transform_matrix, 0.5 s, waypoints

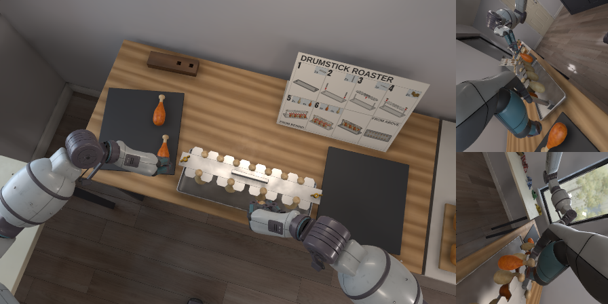R 567 -49 226, 52 21 -83, -31 95 4, 8, tips 21 37 153, 24 75 155, 9 55 79. L 618 306 161, 39 -13 -91, 5 99 -12, 33, tips 22 -21 153, 21 -95 155, 9 -54 92. Base. Camera 418 12 1216, 27 8 -96, 28 -96 0
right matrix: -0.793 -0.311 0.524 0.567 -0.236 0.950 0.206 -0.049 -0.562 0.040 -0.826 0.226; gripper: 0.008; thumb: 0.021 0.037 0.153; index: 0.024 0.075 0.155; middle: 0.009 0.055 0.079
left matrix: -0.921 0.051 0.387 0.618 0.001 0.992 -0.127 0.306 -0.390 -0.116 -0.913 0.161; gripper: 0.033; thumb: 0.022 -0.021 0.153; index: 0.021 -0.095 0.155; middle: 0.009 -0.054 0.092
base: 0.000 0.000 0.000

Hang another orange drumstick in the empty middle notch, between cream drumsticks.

right matrix: -0.777 -0.314 0.546 0.579 -0.253 0.949 0.185 -0.095 -0.576 0.006 -0.817 0.188; gripper: 0.000; thumb: 0.024 0.048 0.151; index: 0.026 0.064 0.151
left matrix: -0.985 -0.152 0.083 0.652 -0.153 0.988 -0.011 0.325 -0.081 -0.023 -0.996 0.117; gripper: 0.031; thumb: 0.021 -0.022 0.153
